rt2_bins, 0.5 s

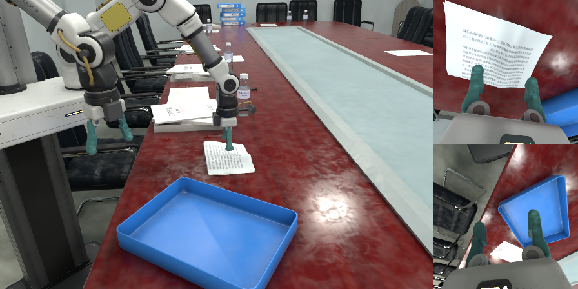R 399 49 231, 0 0 -100, 0 100 0, 72. L 373 456 77, 0 0 -100, 77 -64 0, 72. Camera 1015 -258 535, -62 65 -44, 72 69 -2

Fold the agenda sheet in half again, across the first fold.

0 128 128 128 128 128 128 0 118 115 88 128 128 128 1
